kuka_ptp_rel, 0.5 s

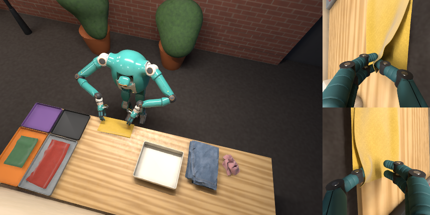R joints 35 55 -50 121 -155 54 -115, 468 -140 836, 63 35 -70, 74 0 67, 28, tips 0 -23 145, 12 22 146, -12 23 147. L joints 48 60 -57 124 -150 57 -106, 476 130 884, 63 -34 -70, -75 0 -66, 0, tips 0 4 146, 12 -5 147, -12 -2 147. Torso joints 486. Base. Camera 1102 514 2483, -48 -6 -87, -23 97 5

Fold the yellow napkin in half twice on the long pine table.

R: PTP_REL {A1 -0.72, A2 -0.13, A3 -0.17, A4 0.05, A5 -0.87, A6 -0.30, A7 0.19}
R: GRIP(10.9)
R: SET_thumb({thumb_x 0.0, thumb_y 7.7, thumb_z 0.0})
R: SET_index({index_x 0.0, index_y -7.3, index_z 0.0})
R: SET_middle({middle_x 0.0, middle_y -7.3, middle_z 0.0})
